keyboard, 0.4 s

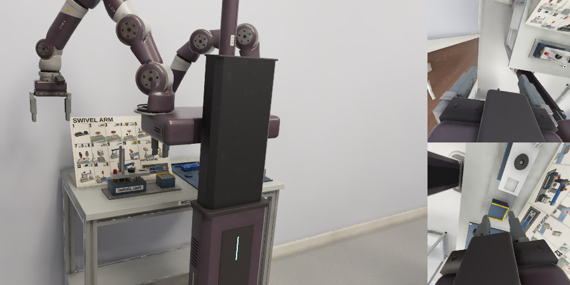R -192 402 1458, -1 100 0, -87 -1 49, 42. L -533 239 1229, 0 100 0, 86 0 51, 94. Base. Camera 551, 2 23 97, 100 -7 0

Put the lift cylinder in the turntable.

R> d86 f8 w40 e6
